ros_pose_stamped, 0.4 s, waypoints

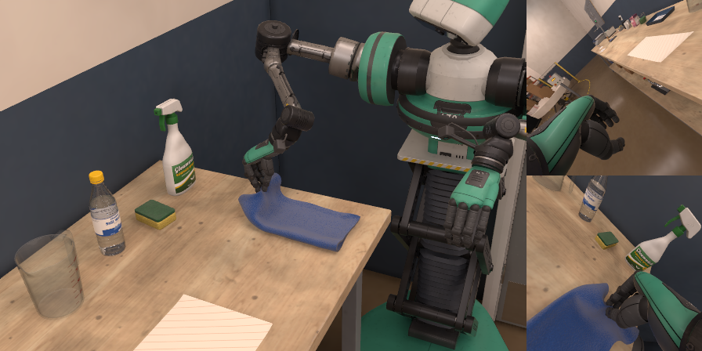R 387 -410 76, -1 0 -100, 19 -98 0, 0, tips 15 36 125, 21 51 126, 3 51 125, -13 47 122, -28 49 109. L 521 112 159, 14 -2 -99, -98 17 -14, 28, tips 14 -25 124, 21 -68 126, 4 -68 126, -12 -69 121, -27 -71 109. Camera 1517 254 859, -75 -43 -50, -47 88 -6
right_pose: {position: {x: 0.3871, y: -0.4096, z: 0.0765}, orientation: {x: -0.995, y: -0.097, z: 0.006, w: 0.001}}
right_gripper: {position: 0.0004}
right_thumb: {thumb_x: 0.0148, thumb_y: 0.0356, thumb_z: 0.1248}
right_index: {index_x: 0.0206, index_y: 0.0508, index_z: 0.1258}
right_middle: {middle_x: 0.0035, middle_y: 0.0512, middle_z: 0.1253}
right_ring: {ring_x: -0.0128, ring_y: 0.0470, ring_z: 0.1220}
right_little: {little_x: -0.0278, little_y: 0.0494, little_z: 0.1089}
left_pose: {position: {x: 0.5207, y: 0.1122, z: 0.1593}, orientation: {x: -0.641, y: 0.764, z: -0.052, w: 0.046}}
left_gripper: {position: 0.0282}
left_thumb: {thumb_x: 0.0144, thumb_y: -0.0251, thumb_z: 0.1245}
left_index: {index_x: 0.0209, index_y: -0.0683, index_z: 0.1256}
left_middle: {middle_x: 0.0041, middle_y: -0.0682, middle_z: 0.1258}
left_ring: {ring_x: -0.0125, ring_y: -0.0688, ring_z: 0.1214}
left_little: {little_x: -0.0275, little_y: -0.0706, little_z: 0.1093}

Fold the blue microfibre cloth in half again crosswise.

right_pose: {position: {x: 0.3943, y: -0.3409, z: 0.0973}, orientation: {x: -0.993, y: -0.120, z: 0.003, w: -0.016}}
right_gripper: {position: 0.0000}
right_thumb: {thumb_x: 0.0169, thumb_y: 0.0547, thumb_z: 0.1181}
right_index: {index_x: 0.0197, index_y: 0.0398, index_z: 0.1217}
right_middle: {middle_x: 0.0041, middle_y: 0.0459, middle_z: 0.1227}
right_ring: {ring_x: -0.0128, ring_y: 0.0468, ring_z: 0.1219}
right_little: {little_x: -0.0277, little_y: 0.0493, little_z: 0.1089}
left_pose: {position: {x: 0.5210, y: 0.1126, z: 0.1591}, orientation: {x: -0.641, y: 0.764, z: -0.052, w: 0.045}}
left_gripper: {position: 0.0283}
left_thumb: {thumb_x: 0.0145, thumb_y: -0.0249, thumb_z: 0.1245}
left_index: {index_x: 0.0209, index_y: -0.0686, index_z: 0.1255}
left_ring: {ring_x: -0.0124, ring_y: -0.0688, ring_z: 0.1213}
left_little: {little_x: -0.0274, little_y: -0.0708, little_z: 0.1093}
